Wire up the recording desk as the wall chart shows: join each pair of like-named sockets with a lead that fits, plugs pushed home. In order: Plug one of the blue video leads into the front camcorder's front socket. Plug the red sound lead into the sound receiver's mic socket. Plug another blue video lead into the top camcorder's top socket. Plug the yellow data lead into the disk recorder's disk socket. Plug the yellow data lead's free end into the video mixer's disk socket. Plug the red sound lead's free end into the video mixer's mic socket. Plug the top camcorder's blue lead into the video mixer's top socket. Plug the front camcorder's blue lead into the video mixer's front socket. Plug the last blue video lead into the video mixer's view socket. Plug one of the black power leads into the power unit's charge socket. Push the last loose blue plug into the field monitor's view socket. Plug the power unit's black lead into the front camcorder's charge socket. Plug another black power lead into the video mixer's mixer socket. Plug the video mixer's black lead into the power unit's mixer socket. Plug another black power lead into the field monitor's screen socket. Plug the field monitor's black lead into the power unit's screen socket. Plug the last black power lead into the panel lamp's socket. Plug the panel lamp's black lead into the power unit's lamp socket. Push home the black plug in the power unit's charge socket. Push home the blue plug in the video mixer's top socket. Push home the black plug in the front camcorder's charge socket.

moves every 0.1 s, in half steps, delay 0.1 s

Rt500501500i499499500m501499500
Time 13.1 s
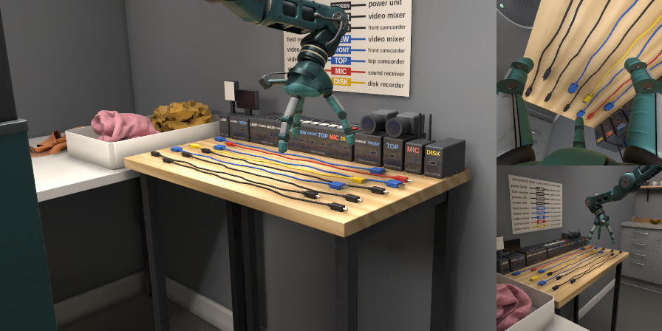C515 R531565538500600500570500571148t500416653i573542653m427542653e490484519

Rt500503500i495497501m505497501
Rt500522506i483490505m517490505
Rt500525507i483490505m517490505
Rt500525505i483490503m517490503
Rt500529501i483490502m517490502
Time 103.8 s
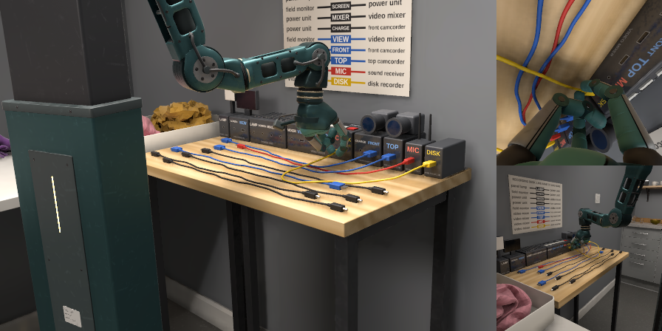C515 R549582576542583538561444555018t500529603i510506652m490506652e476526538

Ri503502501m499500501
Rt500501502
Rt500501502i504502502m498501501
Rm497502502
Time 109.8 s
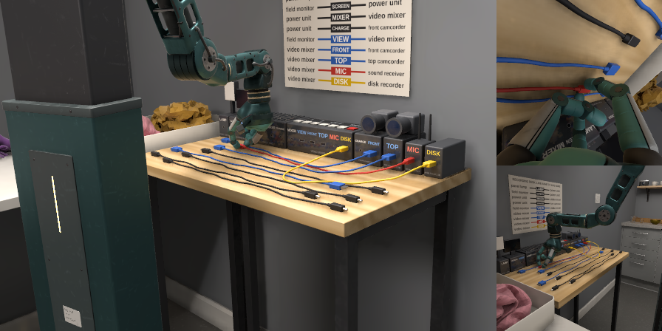C515 R495588629468582547454443568026t500529606i515509652m485509652e471522557

hold
hold
Ri493496499m507496499
Ri490494497m509495497
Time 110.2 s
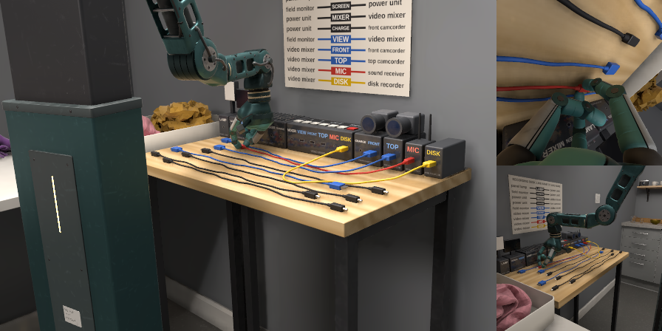C515 R495588629468582548454443568022t500529607i512507654m488507654e471522557

Ri489494496m511494496
Ri487492493m513492493
Ri485492492m515492492
Rt500500499m514492492
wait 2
R500486500
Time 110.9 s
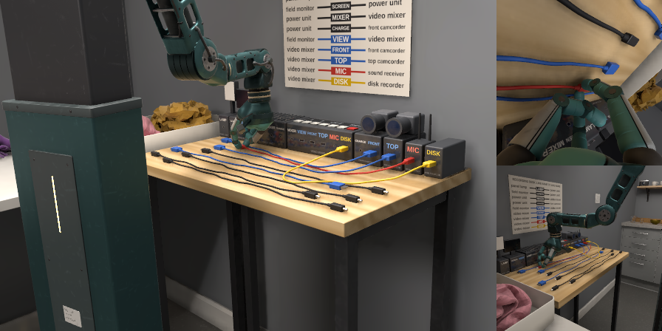C515 R495587629468582548454442567020t500529606i511507655m489506654e471522557

R497466495
R487450472
R472450444
R458462415500502500500
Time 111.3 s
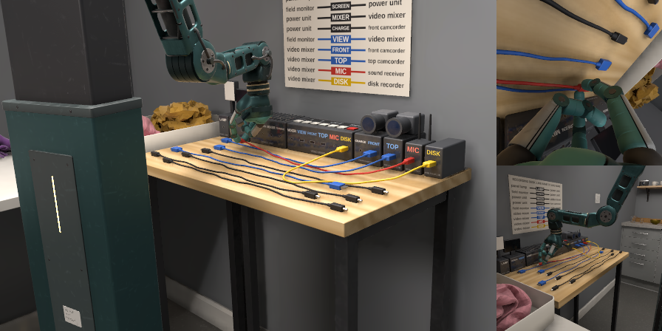C515 R494581626468582547454443568020t500529606i511507654m489506654e469524555

R447478397501506501500
R439488390500512503500
R438492389499518501500
R445494387499524501500
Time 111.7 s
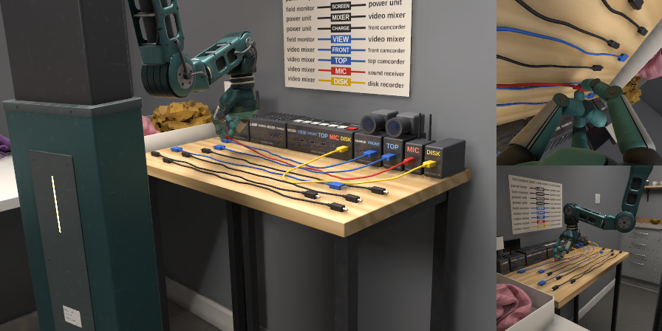C515 R484575606470582549457443570020t500529606i511507654m489506654e458529536

R459496384499528501500
R496496384496536499500
R533498390494542498500
R565502411497546500500
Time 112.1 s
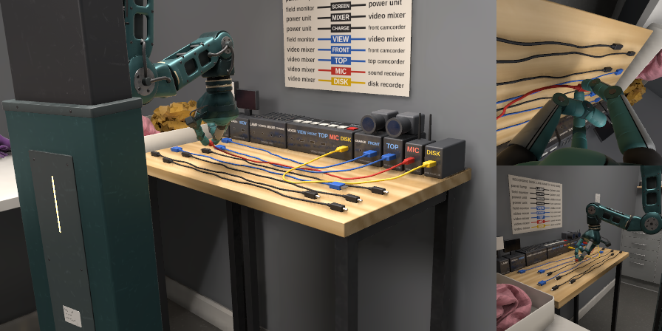C515 R477574582482583553473444578020t500529606i511506654m489506654e442528515

R587506432501548501500
R599508451503550500500
R603508465500554500500
R604506482497556500500
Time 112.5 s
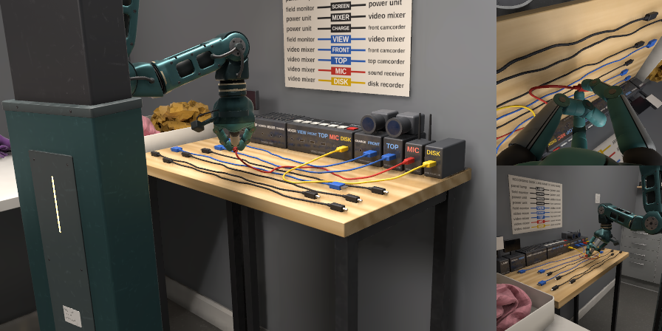C515 R493575566501582557502443582020t500529606i511507654m489506654e435527519

R602502497497556500500
R600500511501554499500
R595502523504554496500
R589502538501552499500
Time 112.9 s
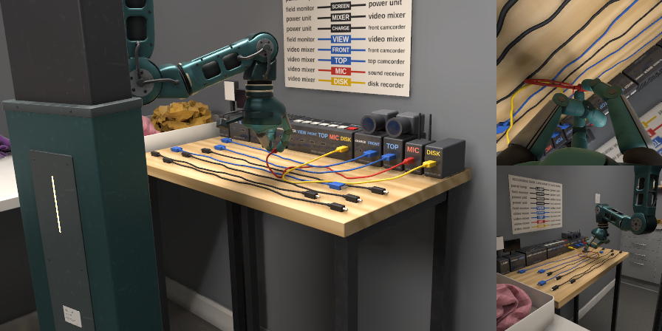C515 R513576564520583553531444577020t500529606i511507654m489506654e447529526

R581504550499548501500
R568510552496540502500
R555516549495530503500
R541518539497520503500
